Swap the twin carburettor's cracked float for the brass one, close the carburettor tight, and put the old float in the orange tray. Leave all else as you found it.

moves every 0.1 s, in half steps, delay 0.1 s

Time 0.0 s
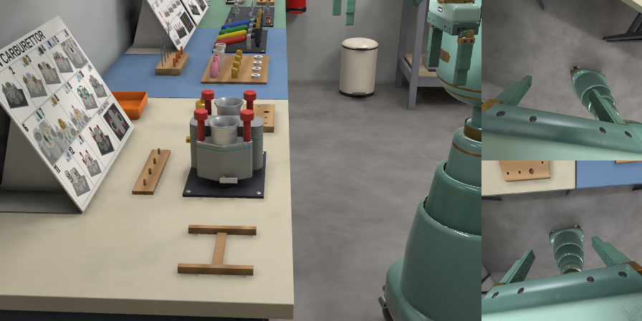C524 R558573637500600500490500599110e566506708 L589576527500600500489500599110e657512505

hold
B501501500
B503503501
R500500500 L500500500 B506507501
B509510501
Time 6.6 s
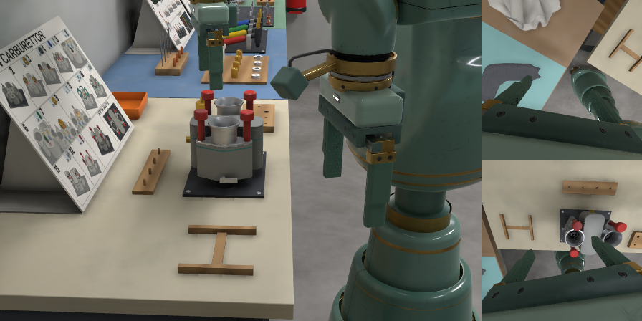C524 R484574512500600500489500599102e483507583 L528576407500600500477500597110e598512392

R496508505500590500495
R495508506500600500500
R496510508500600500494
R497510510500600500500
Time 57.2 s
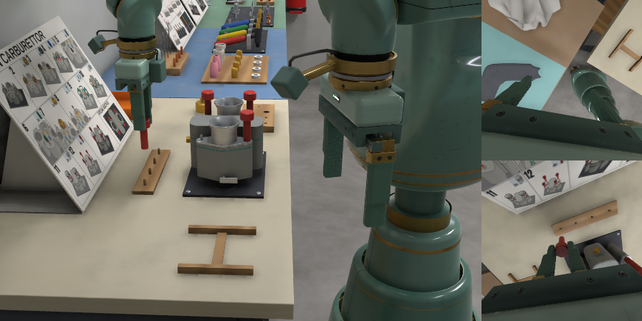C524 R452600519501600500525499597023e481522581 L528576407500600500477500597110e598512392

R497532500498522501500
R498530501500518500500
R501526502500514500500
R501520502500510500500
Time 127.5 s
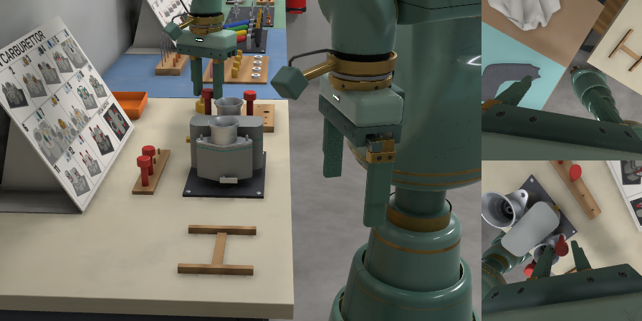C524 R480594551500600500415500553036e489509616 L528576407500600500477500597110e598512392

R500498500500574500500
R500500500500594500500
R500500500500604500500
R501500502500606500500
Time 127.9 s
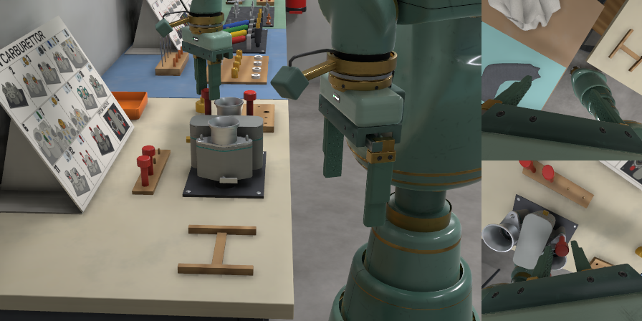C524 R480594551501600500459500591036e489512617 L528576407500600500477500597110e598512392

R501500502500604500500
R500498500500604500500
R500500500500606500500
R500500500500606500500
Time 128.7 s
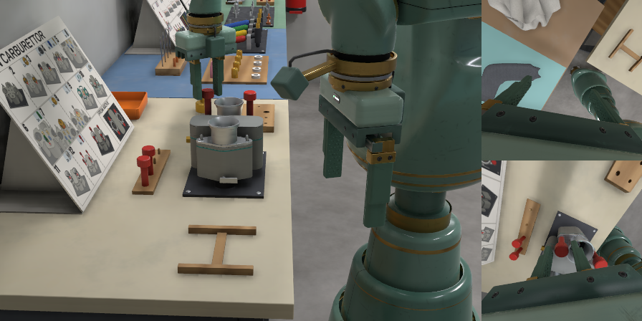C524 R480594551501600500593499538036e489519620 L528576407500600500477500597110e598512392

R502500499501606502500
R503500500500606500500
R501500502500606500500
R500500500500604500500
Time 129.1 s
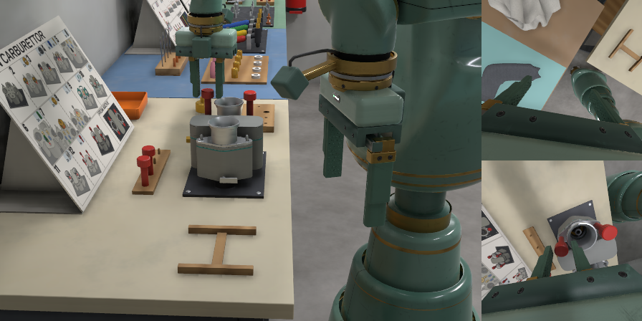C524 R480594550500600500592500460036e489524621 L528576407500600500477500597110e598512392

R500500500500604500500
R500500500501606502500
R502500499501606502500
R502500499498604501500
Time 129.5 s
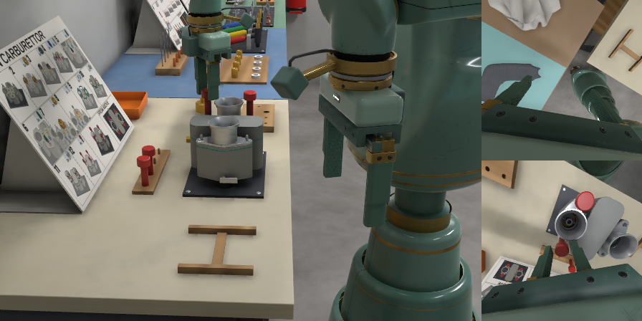C524 R480594550500600500535500406036e489529621 L528576407500600500477500597110e598512392

R500500500498604501500
R501500502500606500500
R501500502502606499500
R500500500500604500500
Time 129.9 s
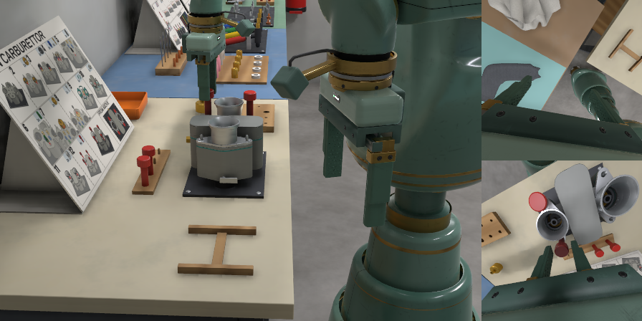C524 R480594550500600500458500409036e490534622 L528576407500600500477500597110e598512392

R500500500500604500500e503516500
R501498502500606500500
R501498502500606500500
R502500499500604500500
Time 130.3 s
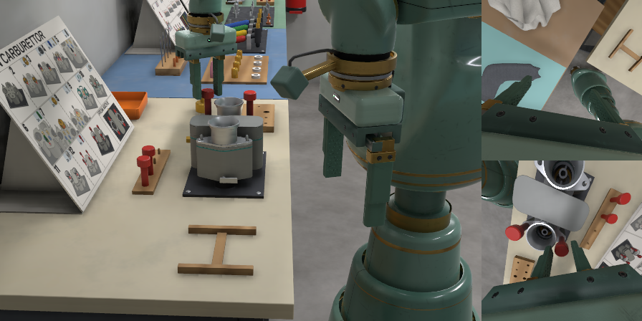C524 R480594551500600500406500467036e491539622 L528576407500600500477500597110e598512392

R500500500500604500500
R500500500500602500500
R500500500500584500500
R502500499500560500500
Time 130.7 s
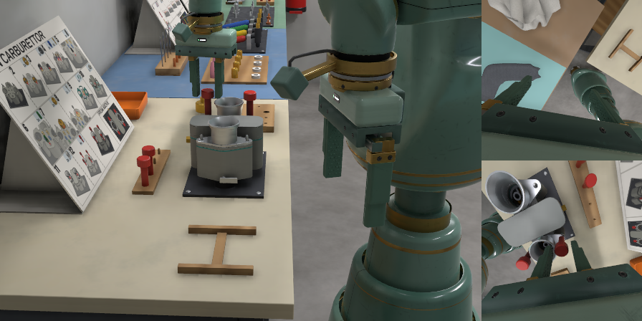C524 R480594551500600500409500542036e492544622 L528576407500600500477500597110e598512392

R502498499500532500500
hold
hold
R500500500500498500493
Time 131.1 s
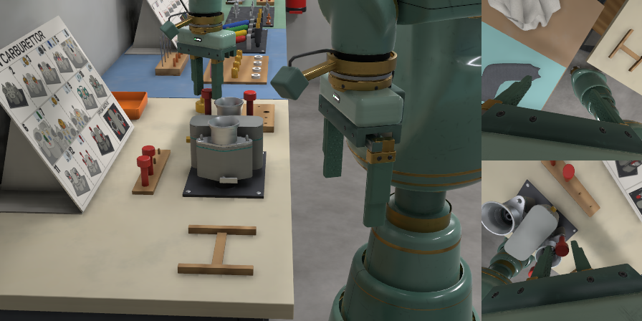C524 R480594551500600500420500560036e492545622 L528576407500600500477500597110e598512392

hold
hold
R501500502500500500504
hold
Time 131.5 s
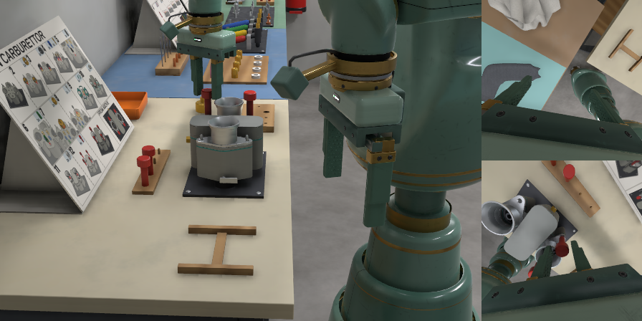C524 R480594551500600500419500559036e492545622 L528576407500600500477500597110e598512392

hold
R500498500500500500493
hold
R500498500500500500493
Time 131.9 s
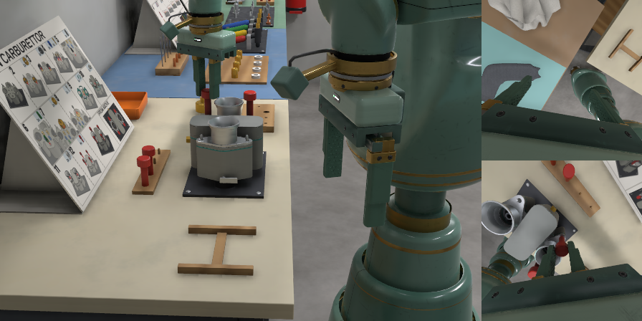C524 R480594551500600500420500559024e492545622 L528576407500600500477500597110e598512392

hold
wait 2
R500498500500478500500
R500498500500452500500
R500498500500426500500
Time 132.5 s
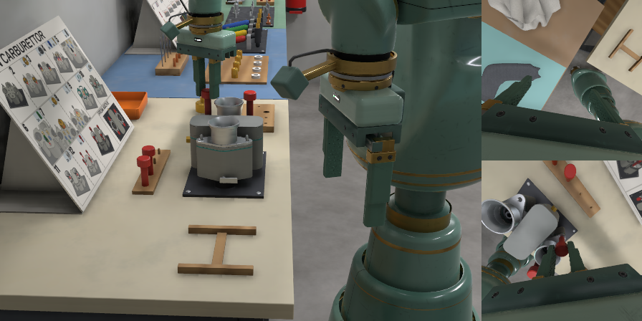C524 R480594551500600500413500550023e491544622 L528576407500600500477500597110e598512392

R500498500500406500500
R501498502500396500500
R501498502500394500500
R503498500500396500500
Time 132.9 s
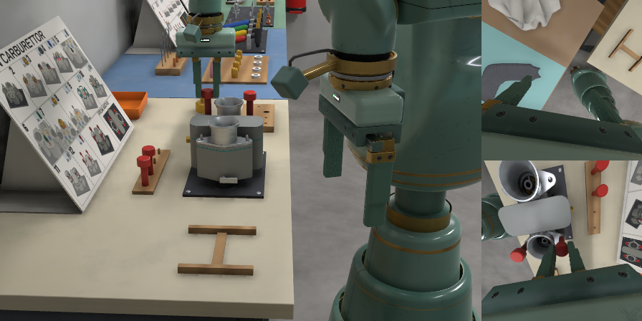C524 R480594551500600500402500481023e491539622 L528576407500600500477500597110e598512392

R503498500500396500500
R502498499500394500500
R502500499500394500500
R502500499500394500500
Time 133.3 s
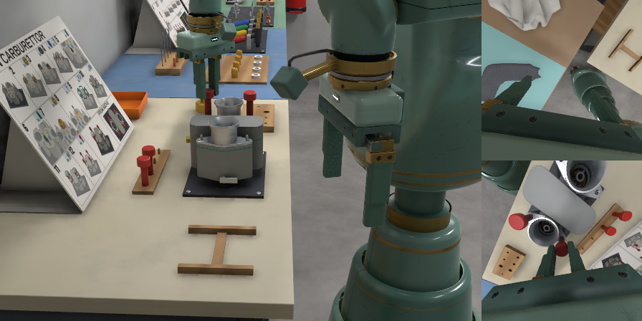C524 R480594550500600500445500416023e490533622 L528576407500600500477500597110e598512392

R503500500500394500500
R503500500500394500500
R503498500500396500500
R503498500500396500500
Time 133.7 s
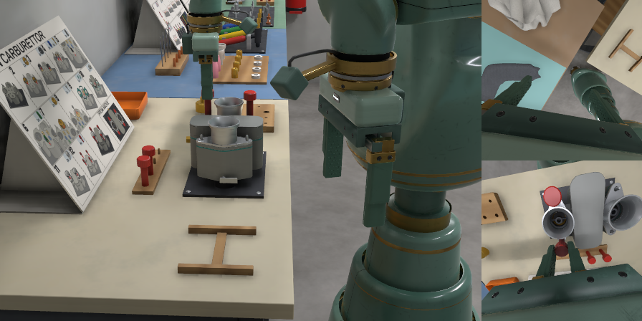C524 R480594550500600500522500402023e489529622 L528576407500600500477500597110e598512392

R503498500500394500500e498472497
R503498500500394500500
R503498500500394500500
R501498502500394500500
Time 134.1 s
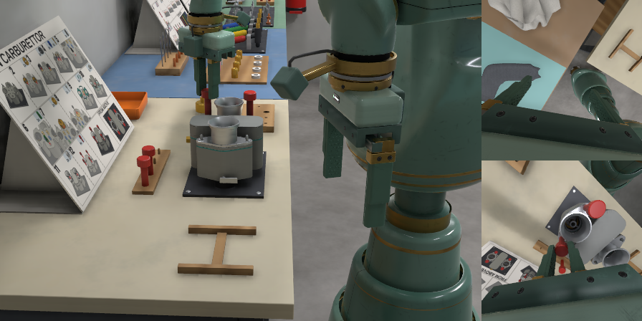C524 R480594550500600500585500447023e489523621 L528576407500600500477500597110e598512392

R501498502500394500500
R501498502500396500500
R500498500500396500500
R500498500500394500500
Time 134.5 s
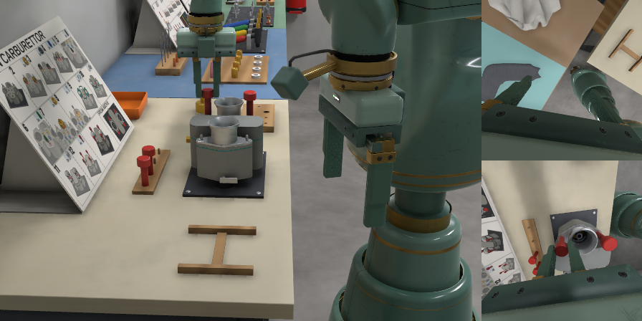C524 R480594550500600500597500524023e489519620 L528576407500600500477500597110e598512392

R498498501500394500500
R498498501500394500500
R498500501500394500500
R500500500500396500500
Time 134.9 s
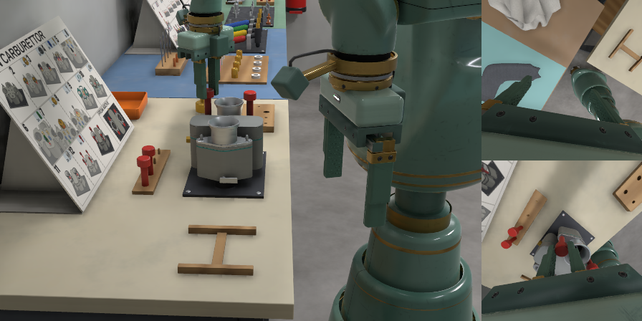C524 R480594551500600500550500586023e489515619 L528576407500600500477500597110e598512392

R500500500500396500500
R500500500500394500500e500476490
R500500500500394500500
R500500500500394500500
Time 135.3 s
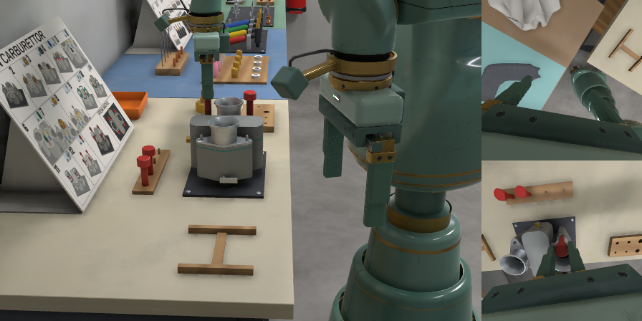C524 R480594551500600500473500596023e489511617 L528576407500600500477500597110e598511392

R500498500500398500500
R500498500500418500500
R500498500500440500500
R500496500500468500500e501486492
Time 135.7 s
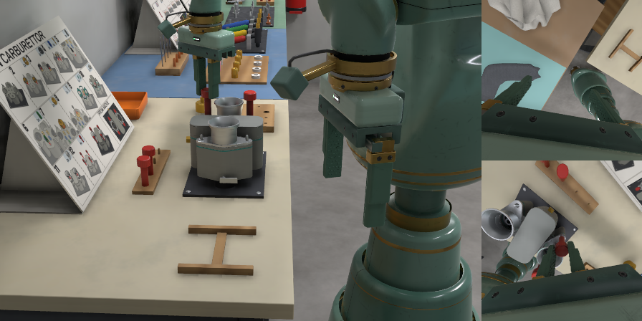C524 R480594551501600500419500558023e489508616 L528576407500600500477500597110e598512392

R500494500
R500494500
R500494500
R501496502e502490499
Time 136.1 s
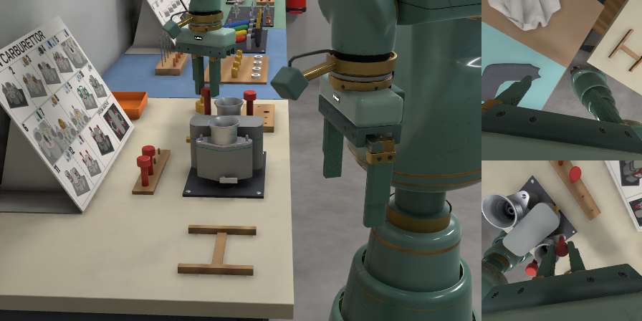C524 R480593550501600500414500551023e489506615 L528576407500600500477500597110e598512392

hold
hold
hold
R500488500500502500500
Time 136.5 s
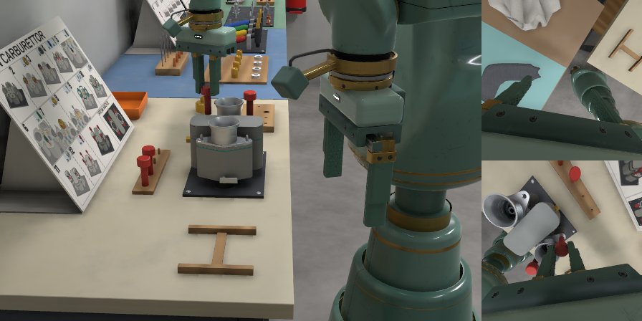C524 R480592551501600500414500551023e489505615 L528576407500600500477500597110e598512392

R502476499500506500500
R500474500500512500500
R497480500500518500500
R485486496500524500500
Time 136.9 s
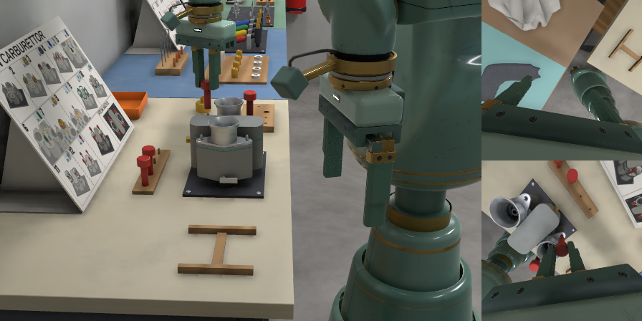C524 R480588551501600500417500556023e490503616 L528576407500600500477500597110e598512392

R471490494500532500500
R467494492500534500500
R470498493501534502500
R475502494501534502500
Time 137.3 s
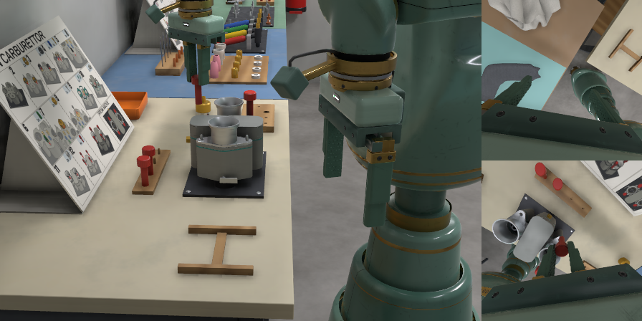C524 R474586549501600500433500574023e489504614 L528576407500600500477500597110e598512392

R478502494498534501500
R479502496498534501500
R479504496500534500500
R479506496500534500500
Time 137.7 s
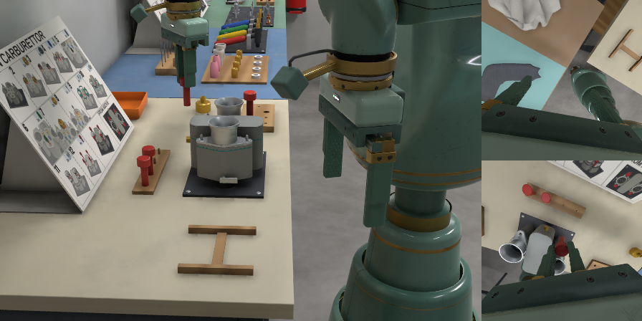C524 R469587548500600500454500589023e488506612 L528576407500600500477500597110e598512392

R480506493500534500500
R478506491500534500500
R477508492500534503500
R475512494500534503500
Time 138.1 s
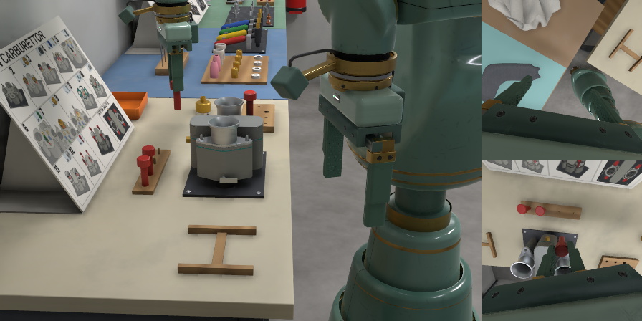C524 R463589546500600500482500598023e487508609 L528576407500600500477500597110e598512392

R472516493500534500500
R470520493500536500500
R470524493498536501500
R474528495498534501500
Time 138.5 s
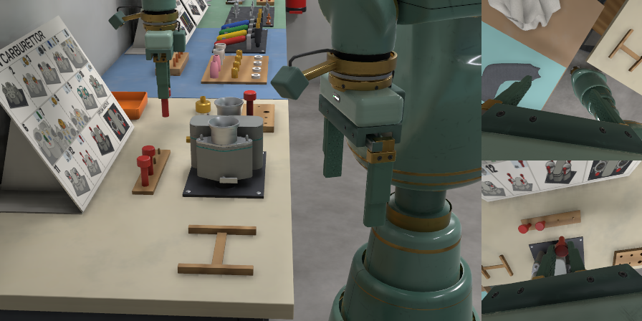C524 R458593545501600500506500600023e485512606 L528576407500600500477500597110e598512392

R478530497500532500500
R483532498500532500500
R490534497501530502500
R496536498500524503500
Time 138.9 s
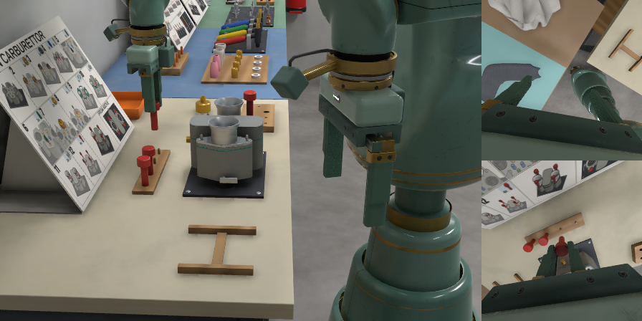C524 R453601544501600500533499594023e483517603 L528576407500600500477500597110e598512392

R500536500498518501500
R503530500500512500500
R502522499500508500500
R500512500
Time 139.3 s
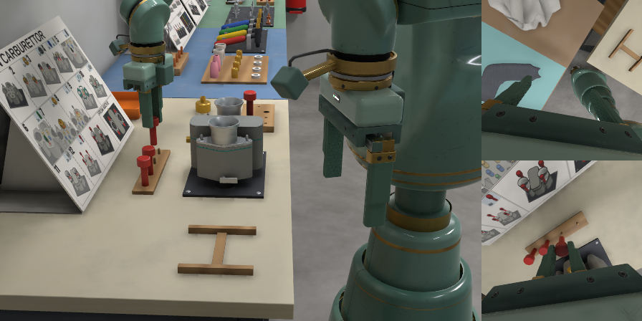C524 R453607544500600500542500591023e482522602 L528576407500600500477500597110e598512392

hold
hold
hold
R501504502
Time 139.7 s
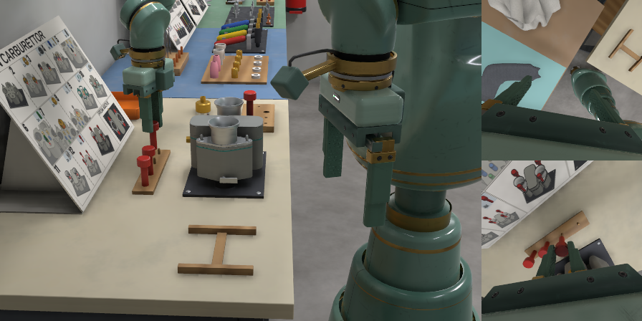C524 R453608544500600500543500590023e482522602 L528576407500600500477500597110e598512392

R500510500
R498514501
R501514502
R501516502
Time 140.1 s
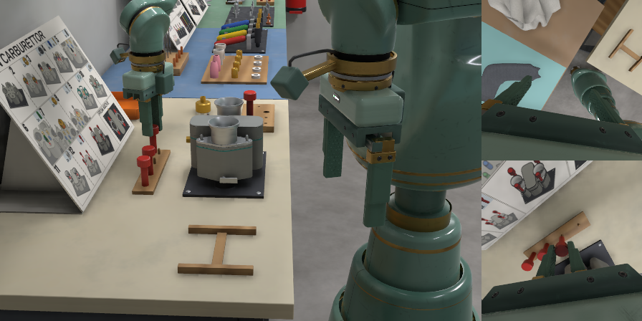C524 R453611544500600500543500590023e482524601 L528576407500600500477500597110e598512392

R501516502
R501516502
R500516500
R500514500
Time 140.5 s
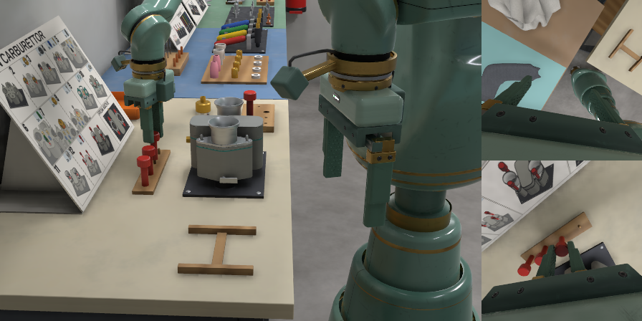C524 R453615544501600500543500590023e482526601 L528576407500600500477500597110e598512392

R500510500
hold
R501500502500500500515
hold
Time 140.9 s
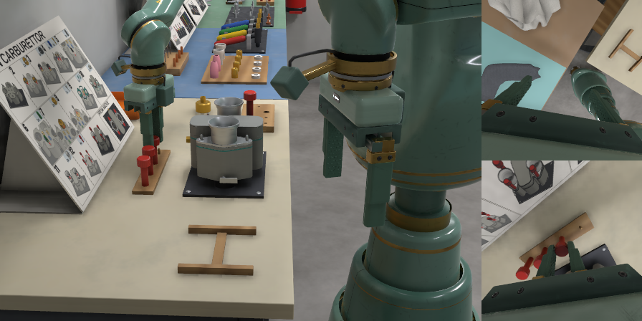C524 R453616544500600500543500590029e482527601 L528576407500600500477500597110e598512392

hold
hold
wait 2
R500486500500502500500
R500470500500506500500
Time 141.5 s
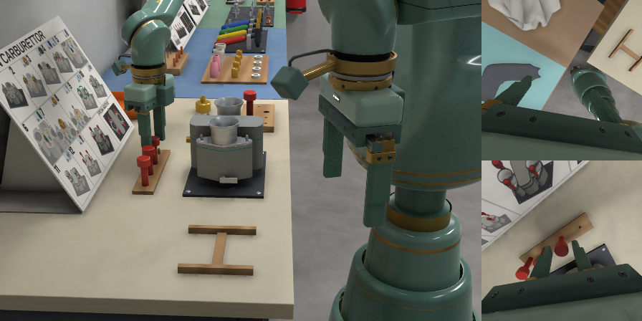C524 R453615544501600500544500590038e482526601 L528576407500600500477500597110e598512392

R503452500500514500500
R506442501500526500500
R508436501500550500500
R514438502500574500500
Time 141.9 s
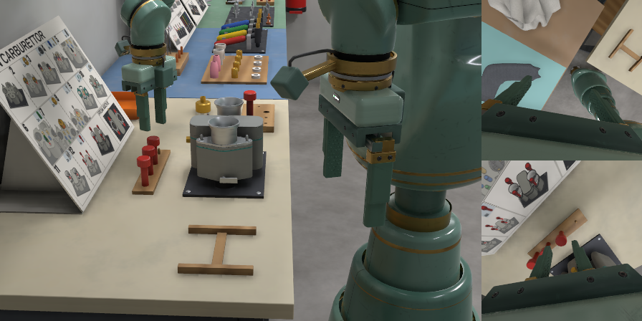C524 R454604544500600500562500578038e483520604 L528576407500600500477500597110e598512392

R520442503500592500500
R522446503500602500500e508472517
R525458504502604499500
R527470502500602497500
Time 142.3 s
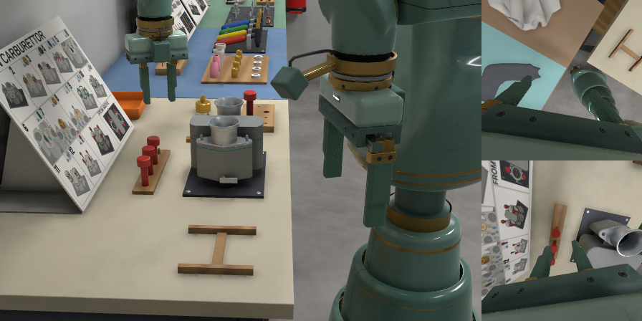C524 R459592545500600500600500507038e485514608 L528576407500600500477500597110e598512392

R530480503499598498500
R532488506500592500500
R535490506500590500500
R538492504500590500500
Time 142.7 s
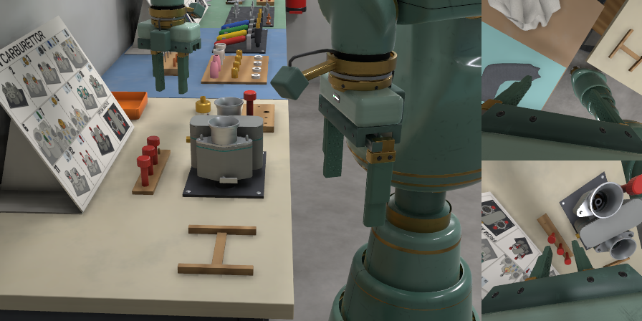C524 R465589545500600499585500448038e486514612 L528576407500600500477500597110e598512392

R541492504500588500500
R544494505502588499500
R544494505500590500500
R546494505500590500500
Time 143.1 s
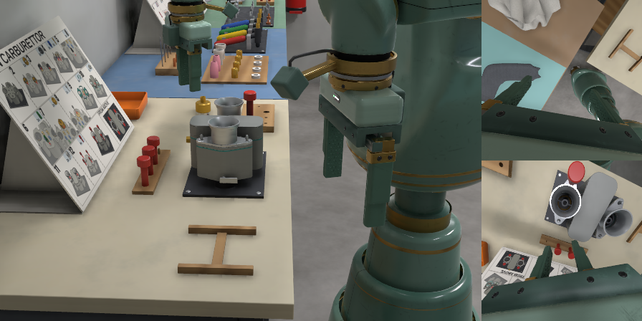C524 R474588546499600500534500406038e487516616 L528576407500600500477500597110e598512392

R548494507499590498500e505506514
R549496506499590498500
R549498506502588499500
R549500506502588499500
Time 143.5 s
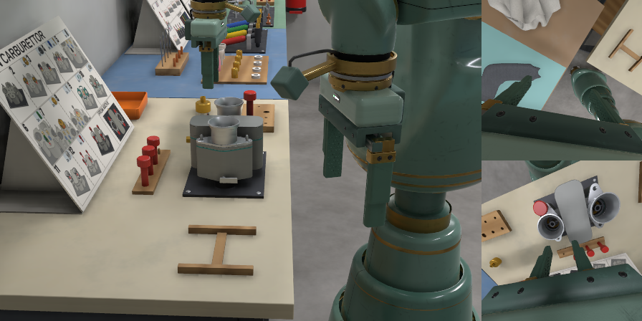C524 R485587547499600500468500405038e488518618 L528576407500600500477500597110e598512392

R556500508500590500500
R562502509499590498500
R560504507499590498500
R550504507500590500500
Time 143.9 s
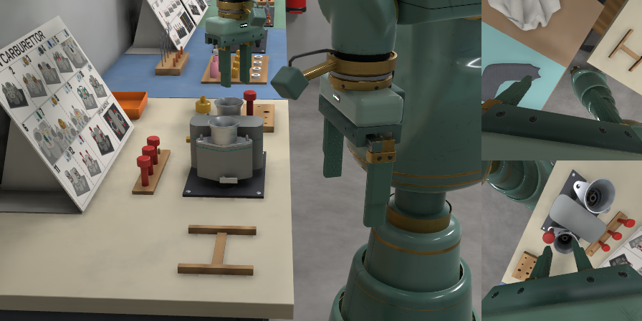C524 R497587549499600500415499447038e489524620 L528576407500600500477500597110e598512392

R531508504502588499500
R514512502500586497503
R506516501499576498500
R503520500500564500495e507556502
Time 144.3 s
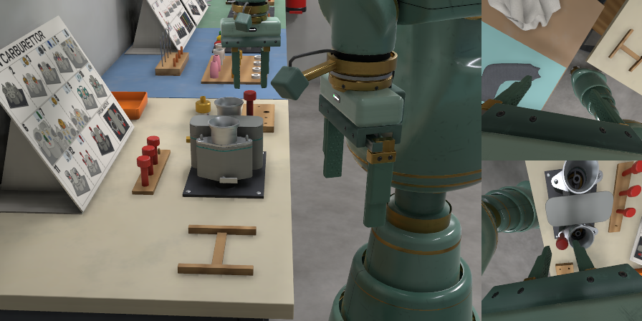C524 R501590549500600500400500507041e489531621 L528576407500600500477500597110e598512392

R500522500500558500500e517604500
R500520500500552500500e528622497
R501520502500546500500e530606493
R501514502500528500500
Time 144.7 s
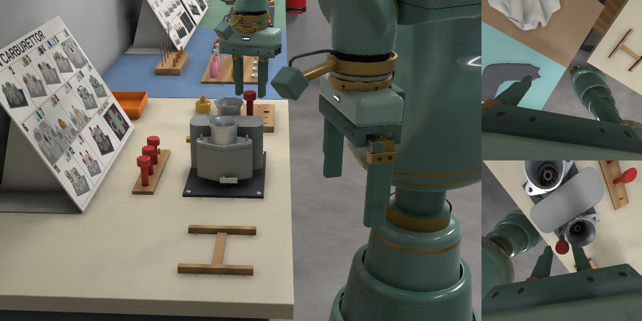C524 R501594550501600500411501546036e494553620 L528576407500600500477500597110e598512392

R502506499500510500493
hold
R500498500501498502493
hold
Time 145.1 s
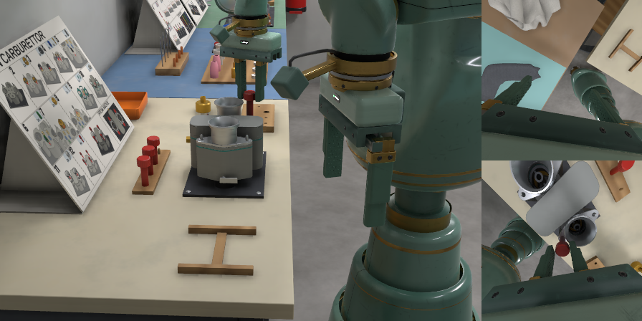C524 R501595550500600500413500550024e494555620 L528576407500600500477500597110e598512392

R503498500500500500493
hold
hold
hold
R502498499500484500500
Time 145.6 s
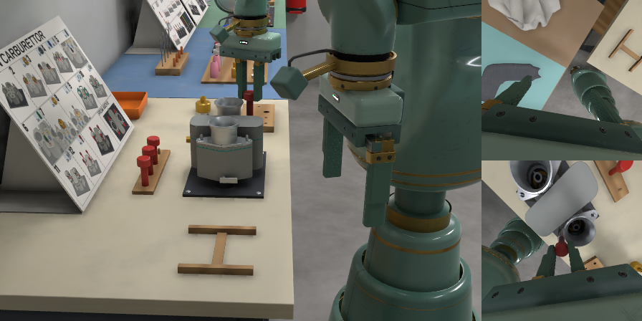C524 R501595550500600500413500550023e494555620 L528576407500600500477500597110e598512392

R502498499500466500500
R502498499500448500500
R502498499500432500500
R502498499500414500500
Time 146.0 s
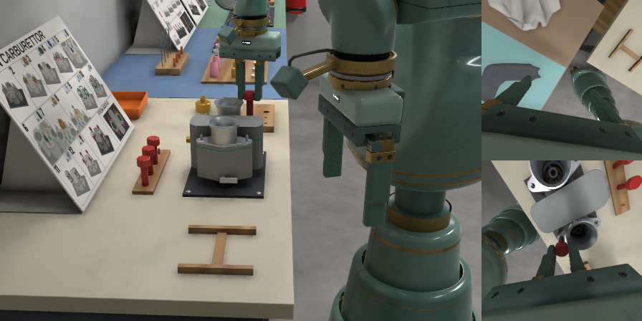C524 R501595550500600500401500516023e493552620 L528576407500600500477500597110e598512392

R502498499500402500500
R502498499500396500500
R502498499500394500500
R502498499500392500500
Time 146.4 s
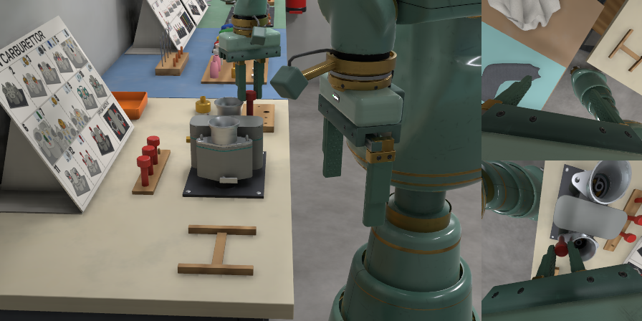C524 R501595549500600500424500435023e491545621 L528576407500600500477500597110e598512392

R503498500500392500500
R503498500500394500500
R502498499500394500500
R502498499500394500500
